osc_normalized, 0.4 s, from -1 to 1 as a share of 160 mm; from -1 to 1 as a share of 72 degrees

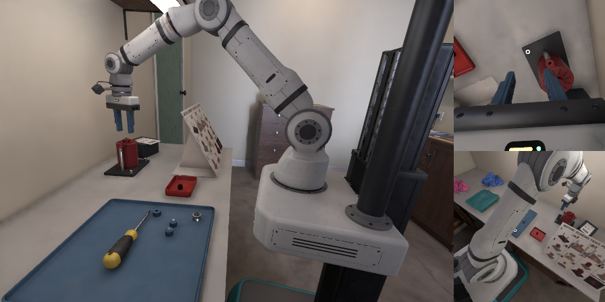R 688 -59 974, 1 -1 -100, 99 -15 1, 44. Base. Camera 156 613 1164, 19 -93 -31, -97 -22 6

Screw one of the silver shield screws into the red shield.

[-0.297, 0.379, -0.080, 0.004, 0.001, 0.056, 0.20, 0.000, 0.000, 0.000]
